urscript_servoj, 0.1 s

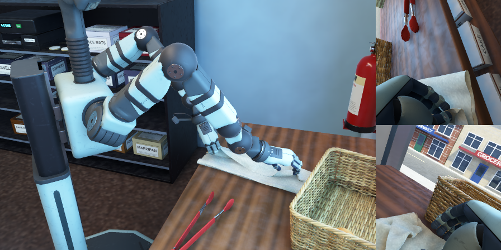R joints 147 29 -19 113 -6 30 8, 553 -420 73, 47 16 -87, 72 -64 27, 33, tips 12 16 104, 18 62 105, 3 62 105, -10 63 102. L joints 126 -14 57 93 25 -9 -78, 426 -169 34, 37 16 -92, 11 97 22, 0, tips 13 -35 103, 18 -47 105, 3 -46 105, -11 -42 102. Torso joints 610. Camera -61 -1083 673, 36 81 -46, 91 -42 -4
servoj([2.5726, 0.4977, -0.3345, 1.9773, -0.1132, 0.5169, 0.1469]) # right
rq_move(151) # right
set_thumb([0.012, 0.016, 0.104]) # right
set_index([0.018, 0.062, 0.105]) # right
set_middle([0.003, 0.062, 0.105]) # right
set_ring([-0.010, 0.063, 0.102]) # right
servoj([2.1934, -0.2424, 0.9973, 1.6206, 0.4377, -0.1499, -1.3635]) # left
rq_move(255) # left
set_thumb([0.013, -0.035, 0.103]) # left
set_index([0.018, -0.047, 0.105]) # left
set_middle([0.003, -0.046, 0.105]) # left
set_ring([-0.011, -0.042, 0.102]) # left
set_torso([0.610])

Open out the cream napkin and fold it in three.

servoj([2.4971, 0.3674, -0.1879, 1.9797, 0.2262, 0.5799, 0.4988]) # right
rq_move(150) # right
set_thumb([0.013, 0.017, 0.104]) # right
set_middle([0.004, 0.062, 0.105]) # right
servoj([2.1929, -0.2410, 0.9967, 1.6214, 0.4366, -0.1496, -1.3644]) # left
set_thumb([0.014, -0.042, 0.101]) # left
set_index([0.017, -0.042, 0.103]) # left
set_middle([0.003, -0.045, 0.103]) # left
set_ring([-0.011, -0.043, 0.102]) # left
